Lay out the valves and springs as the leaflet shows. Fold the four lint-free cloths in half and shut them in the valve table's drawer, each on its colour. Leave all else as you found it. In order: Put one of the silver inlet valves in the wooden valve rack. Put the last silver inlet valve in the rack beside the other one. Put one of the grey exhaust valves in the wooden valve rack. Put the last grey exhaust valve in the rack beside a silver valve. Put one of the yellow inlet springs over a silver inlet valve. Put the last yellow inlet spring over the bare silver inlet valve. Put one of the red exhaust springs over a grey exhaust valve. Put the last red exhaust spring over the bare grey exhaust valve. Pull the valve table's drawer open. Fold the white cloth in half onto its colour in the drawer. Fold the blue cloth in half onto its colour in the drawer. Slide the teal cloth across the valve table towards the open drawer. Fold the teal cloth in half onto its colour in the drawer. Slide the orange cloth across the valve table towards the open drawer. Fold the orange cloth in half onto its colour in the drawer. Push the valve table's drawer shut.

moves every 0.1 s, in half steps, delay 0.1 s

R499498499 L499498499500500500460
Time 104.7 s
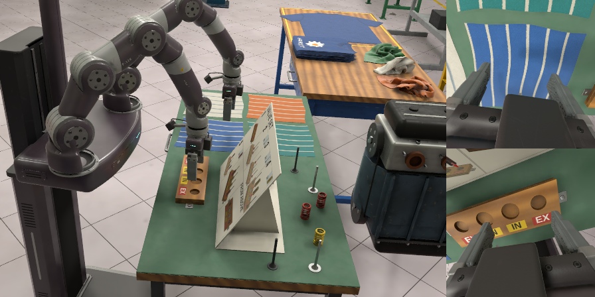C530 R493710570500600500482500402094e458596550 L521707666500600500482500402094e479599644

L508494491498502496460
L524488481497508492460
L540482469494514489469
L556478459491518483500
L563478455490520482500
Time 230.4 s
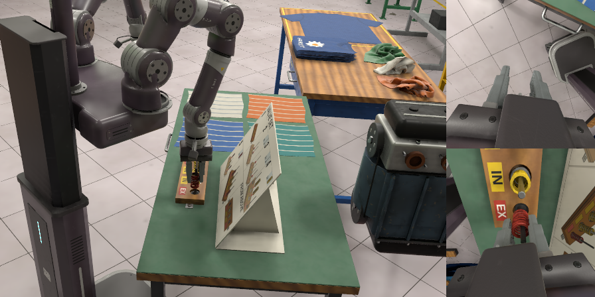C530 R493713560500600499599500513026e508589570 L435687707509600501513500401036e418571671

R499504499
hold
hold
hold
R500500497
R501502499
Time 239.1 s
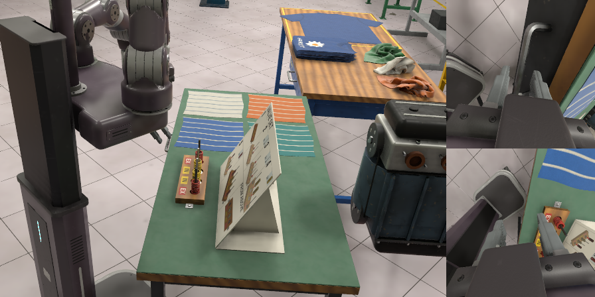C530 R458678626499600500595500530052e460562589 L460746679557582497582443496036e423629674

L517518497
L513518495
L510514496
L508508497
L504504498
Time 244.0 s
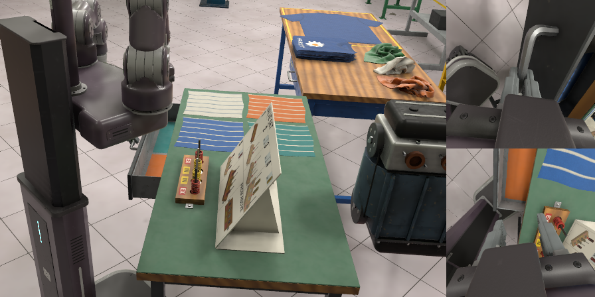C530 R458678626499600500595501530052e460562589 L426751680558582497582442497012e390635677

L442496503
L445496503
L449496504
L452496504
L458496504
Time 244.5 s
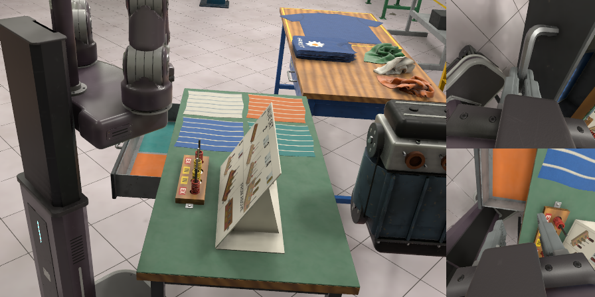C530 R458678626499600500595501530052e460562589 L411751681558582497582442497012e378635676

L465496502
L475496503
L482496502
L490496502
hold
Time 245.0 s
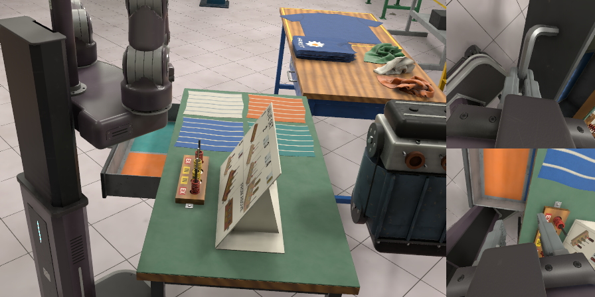C530 R458678626499600500595501530052e460562589 L405751681558582497582442497012e373635675

hold
L492496503
L482496502
L472496503
L463496504
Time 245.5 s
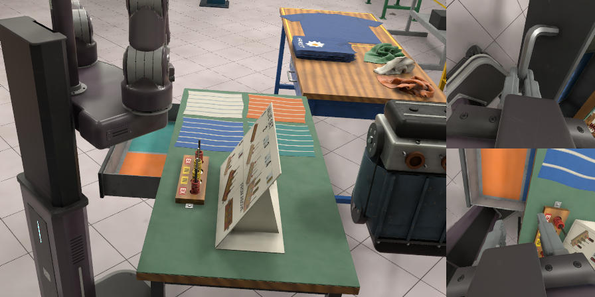C530 R459679626499600500595501530052e460562589 L402751681558582497582442497012e372636674

L456496502
L453496502
L455496504
L458496504
L465496502
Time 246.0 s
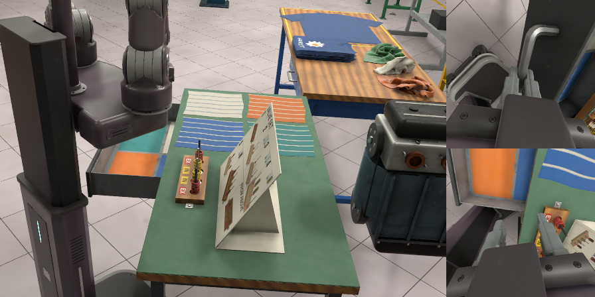C530 R458678626499600500595501530052e460562589 L391751682558582496582442497012e364636671

L473496502
L483496503
hold
hold
hold
L494496503
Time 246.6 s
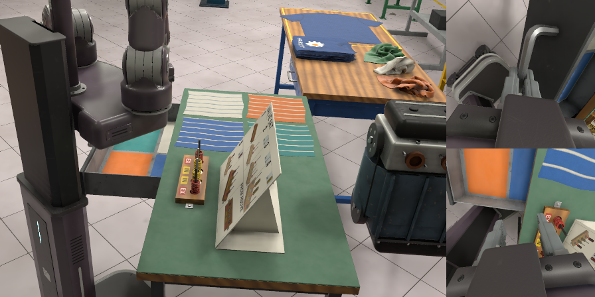C530 R458678626499600500595500530052e460562589 L386751682558582497582442497012e360637669

L489496503
L486496503
L484496502
L486496503
L487496502
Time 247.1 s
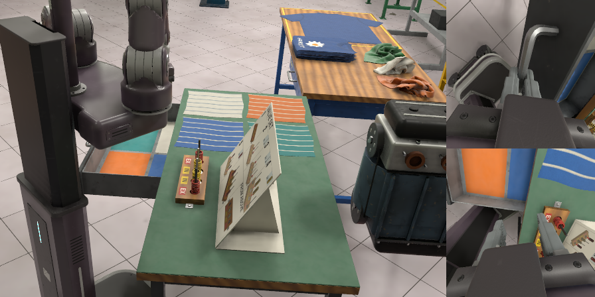C530 R458678626499600500595500530052e460562589 L384751682558582497582442497012e359637669

L486496503
L486496503
L486496503
L486496503
L486496503
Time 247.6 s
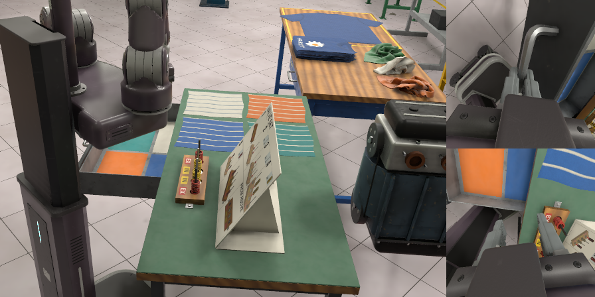C530 R458678626499600500595500530052e460562589 L381751682558582497582442497012e357637668

L486496503
L486496503
L484496502
L484496502
L500498497500500500500
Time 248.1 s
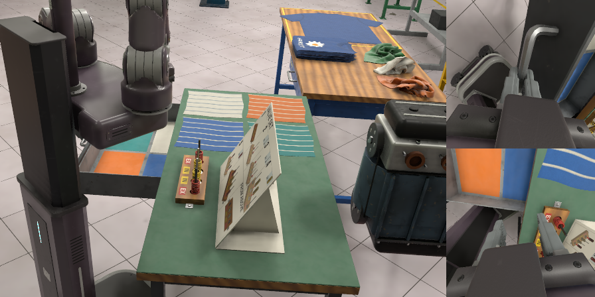C530 R459679626499600500595501530052e460562589 L379751682558581497581442497012e355638667

hold
hold
hold
hold
L500498497
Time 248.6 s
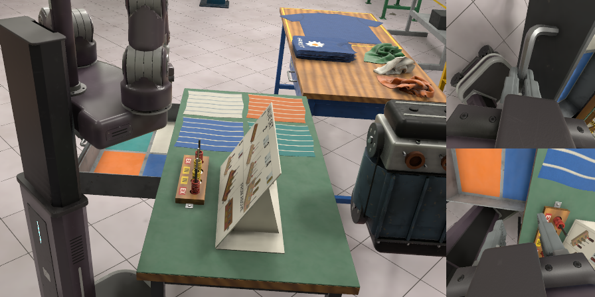C530 R458679626499600500595500530052e460562589 L379751682558581497581442497012e355638667

hold
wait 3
R500498497500500500495 L500498497500500500534
hold
hold
hold
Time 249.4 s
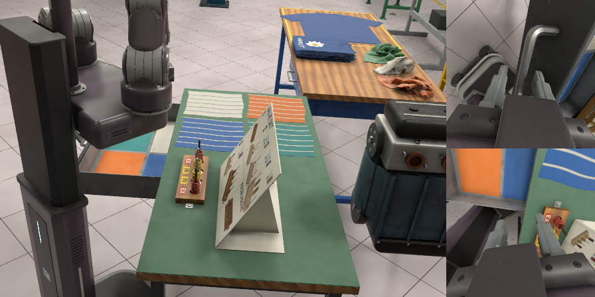C530 R458678626500600500595500530047e460562589 L378751682558581497581442497046e355638667

hold
hold
R501500499500500500503
L501498499
R500498497500500500497
hold
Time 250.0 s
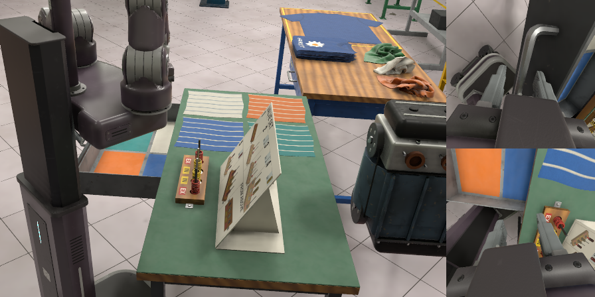C530 R458679626500600500595500530050e460562589 L379751682558581497581442497046e355638667

hold
hold
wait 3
R504500496 L494490497
R511500494500498500500 L482472499
R518500493500496500500 L472452501500500503500
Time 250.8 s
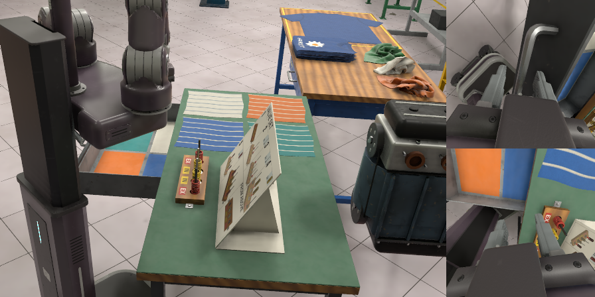C530 R459679626500600500595501530046e460562589 L378750682558581497581442497046e355637667

R525502488500494500500 L468436502500498506500
R529502487500492500500 L475426503500494511500
R529500487501492499500 L494424503499490521500
R529498487501492499500 L510426501499488527500
R528498488500492500500 L516432498498488528500e559410487
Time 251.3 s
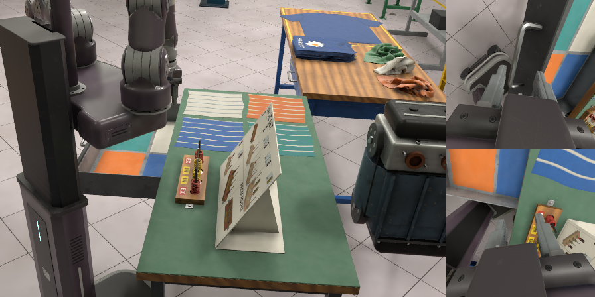C530 R466679623500600500593500536046e464561588 L372732683547588501588453502046e352617669

R528500488500492500500 L523434497496486527500
R531500485500492500500 L532430492496486527500
R531500485500492500500 L546436486498486523500
R529498487500492500500 L563448480497484514500
R528498485501492499500 L576460473496484510500
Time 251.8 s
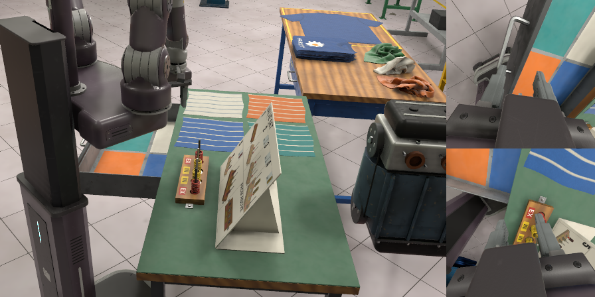C530 R474679620499600500590501544046e469561587 L381715682525597504596475515046e369593666

R528500485501492499500 L581466470496484507500
R529502487500492500500 L583466469496486504500
R529502487500494500500 L581466467497486503500
R529500487500494500500 L579468467497484503500
R529500484501492499500 L579470473496484504500
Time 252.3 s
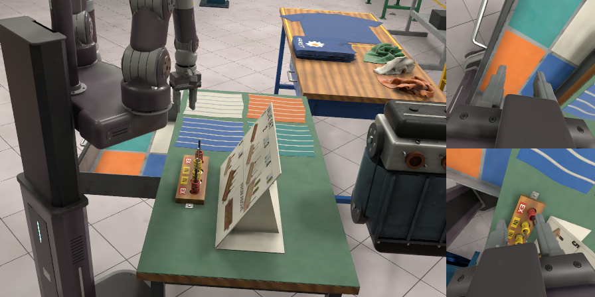C530 R482680617499600500587501550046e473561586 L402706674517598504594482530046e391582660

R528502485501492499500 L580472474496486504500
R528502485499492499500 L583470474497486503500
R529500487499492499500 L584468473497484503500e570472465
R528498488501492499500 L583468471496484504500e567476462
R528498488501492499500 L581470470496486504500e560478461
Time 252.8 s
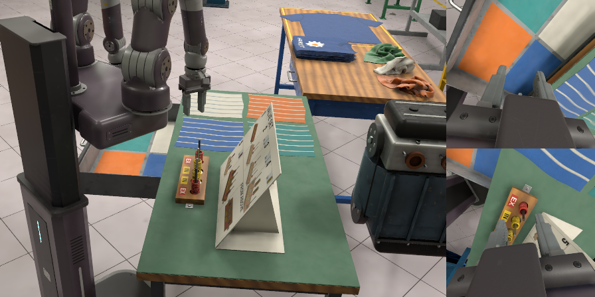C530 R490680614499600500582501557046e478561584 L424698668511599504589488544046e411574652

R528500485500492500500 L579470470496486504500
R528502485500492500500 L579468473497484506500
R528502488500494500500 L579468476496484504500
R524500490499494499500 L570472482497486503500
R517498491 L551480485499490501500
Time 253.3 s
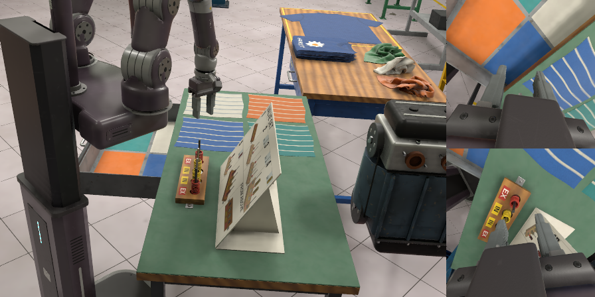C530 R497681611499600500578501562046e483561582 L445690660505600503582494557046e431565648

R510498493501498499500 L537486488497494500500
R506498494501498499500 L531486491497496500500
R507500496500496500500 L528488491499496501500
R511500497 L528490491499496501500
R513500495500498500500e508504497 L537486488497494503500e517492480
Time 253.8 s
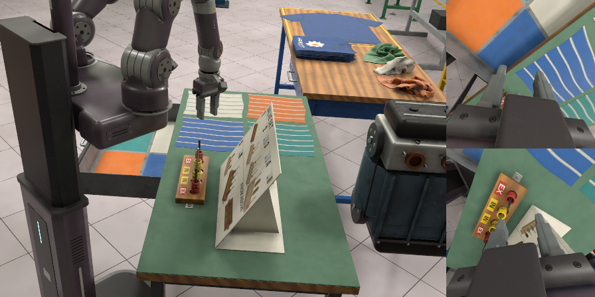C530 R501681609499600500576501565046e486561582 L455686657504600502579496562046e444560647

R518500493500496500500 L552478483499490504500e513494463
R520500488500494500500 L553470479499488507500
R517496491 L549468486502488507500
R508500494500498500500 L529486489500492503500
R503498497499498499500 L513494495
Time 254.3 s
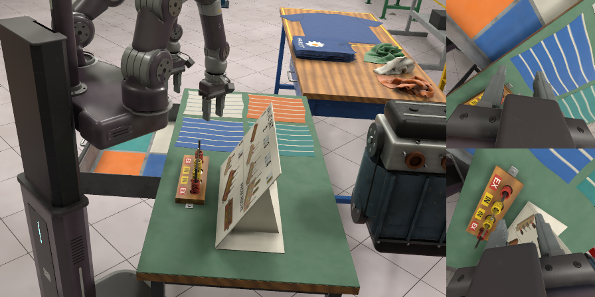C530 R505681608499600500574501567046e488562580 L467682654500600501574500568046e447559640

R500498500
R497498500
hold
hold
hold
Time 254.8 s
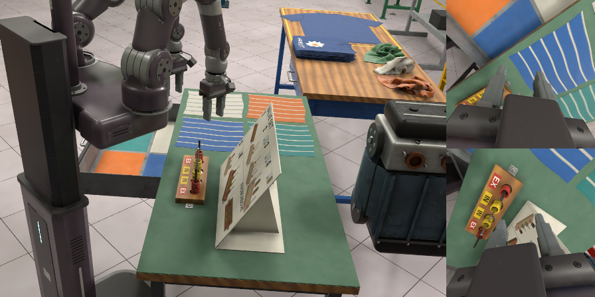C530 R505681608500600499573501568046e488562580 L468682653500600500573500568046e448559639

B498503494
B494509483
B489517471
B485524459
B481530448
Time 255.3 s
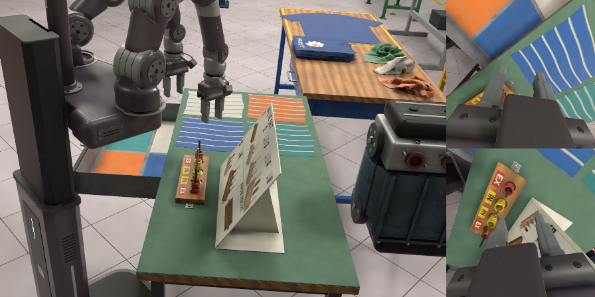C530 R503681603499600500578501563046e485562578 L468682651500600500578500563046e447558639

B479535439
B477539432
B475542427
B474543425
B474543425
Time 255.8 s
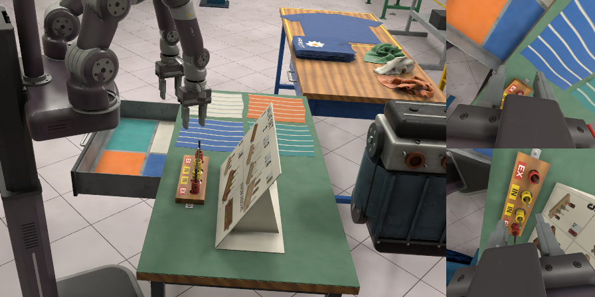C530 R488681589499600500591501542046e465562569 L466682644500600500591500542046e443559637

B475542427
B477540432
B479535439
B481530447
B485525457
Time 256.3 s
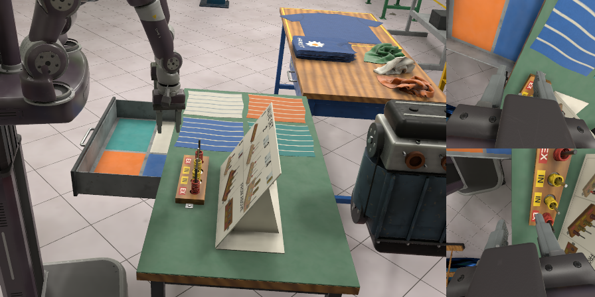C530 R468681579500600500599501515046e439562565 L462682638500600500599500516046e438559637

B489518468
B493510481
B497505493
B500505499
B501511499
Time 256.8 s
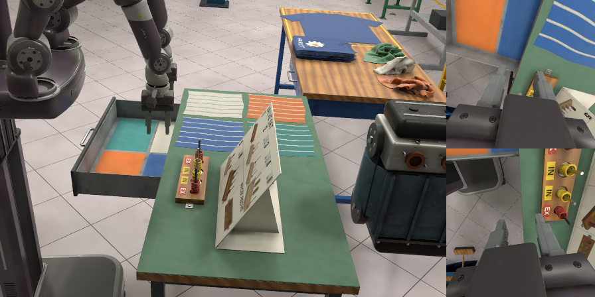C530 R463681577499600500600501509046e433562566 L461682637500600500600500509046e437559638

B501519498
B501527497
B501535495
B502541494
B502547493
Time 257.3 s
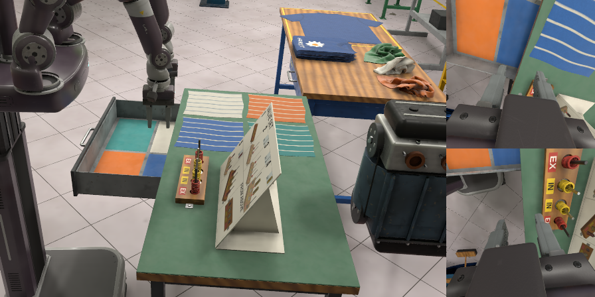C530 R462681590499600500600501508046e432562577 L461682649500600500600500508046e436559649

B502553493
B503557492
B503561491
B503565490
B503568490
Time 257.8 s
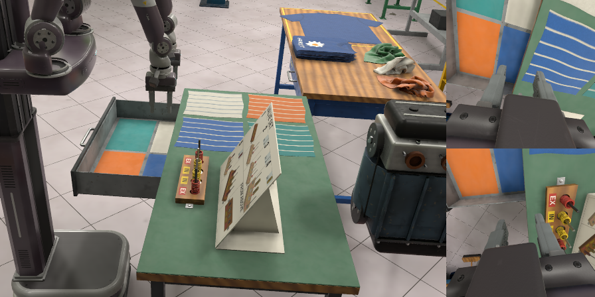C530 R461681617499600500600501505046e430562604 L462682677500600500600500505046e437559676

B503570490
B503571490
B503571490
B503570490
B503569490
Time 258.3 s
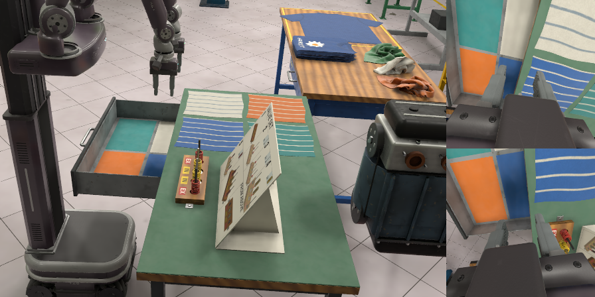C530 R460681653499600500600501501046e429562640 L463682712500600500600500501046e438559711

B503567491
B503563491
B502559491
B502555492
B502550493
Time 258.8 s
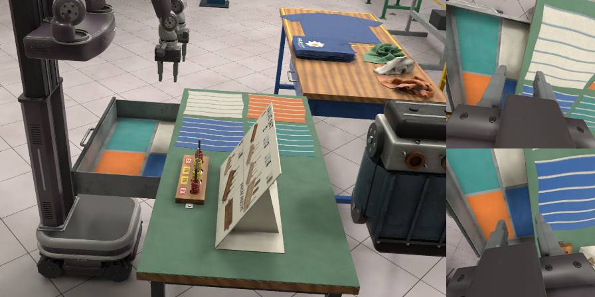C530 R461681684499600500600501497046e429562673 L466682743500600500600500497046e441559744

B502544494
B502538495
B501531496
B501523496
B501516497
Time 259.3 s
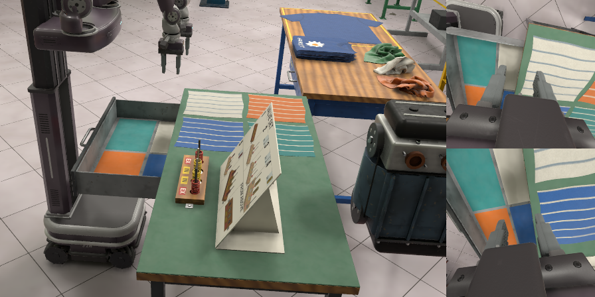C530 R462681705499600499600501495046e430562697 L468682763500600500600500495046e444559767

B500509499
hold
hold
hold
hold
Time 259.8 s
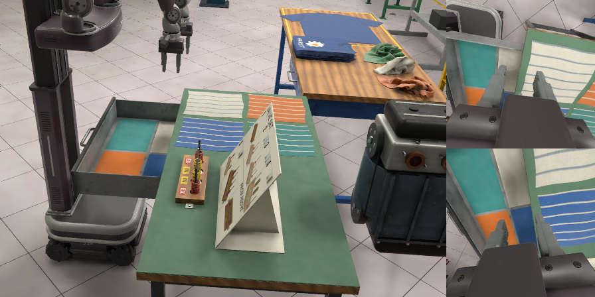C530 R462681706499600500600501495046e430562699 L468682765500600500600500495046e444559770

hold
R514508503 L513508501
R533520504 L528520497
R551532502 L548532493
R562540502 L559538493
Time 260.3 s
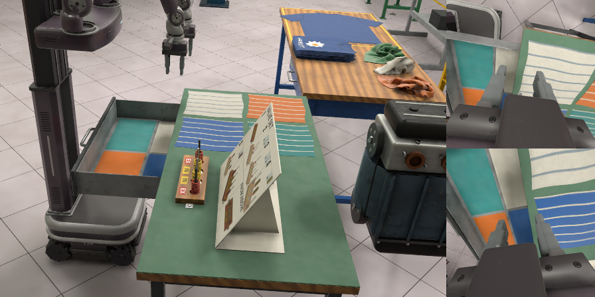C530 R467684707499600500600501495046e433565700 L472685764500600500600500495046e446561769

R562542502 L562540493500498500500
R564540503500498497500 L561540494
R565540504 L561540494
R568540507 L561538492
R568540507 L562540493
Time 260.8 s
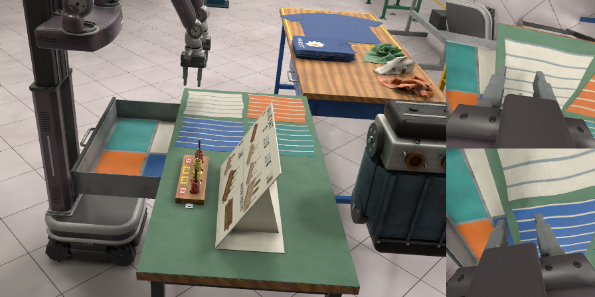C530 R485696707499600500600501496046e445580700 L490697763499600500600501496046e456576769

R568540504500498497500 L564544494
R567542506 L561546494500498497500
R562548507 L555548495
R548560507 L541558495
R531568505 L525568497
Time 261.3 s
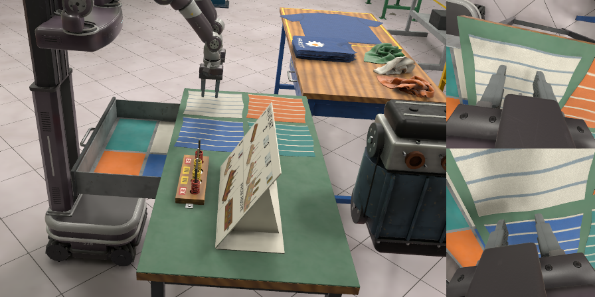C530 R503709709499600499600501497046e454600701 L506710761499600500600501497046e462596768

R516566501 L511566500
R501560499 L501558499
R497548500 L499544499
R497534500 L497530500
R497516500 L497516500
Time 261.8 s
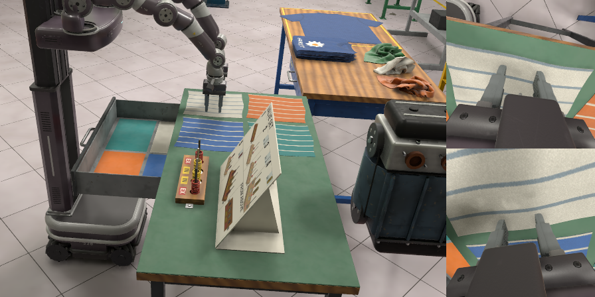C530 R506725709499600499600501497046e455620701 L509725761499600500600501497046e463615768

hold
hold
R497498500
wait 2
L496498502
R497498503 L497498503
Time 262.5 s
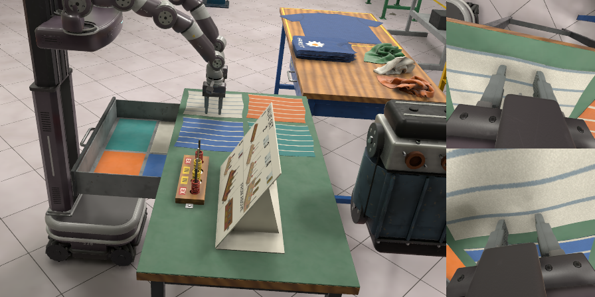C530 R506727709500600500600500497046e455623701 L509727761500600500600500497046e463617768

hold
hold
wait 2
R499500499 L497502500
R499504499 L497504500
R497504500 L497504500
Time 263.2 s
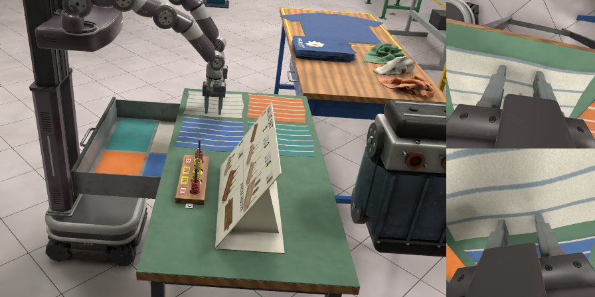C530 R506727710500600500600500497046e455624701 L509728761500600500600500497046e463618769

R497504500 L499502499
R496504499 L497502500
R496504499 L497504500
R496506499 L497506500
hold
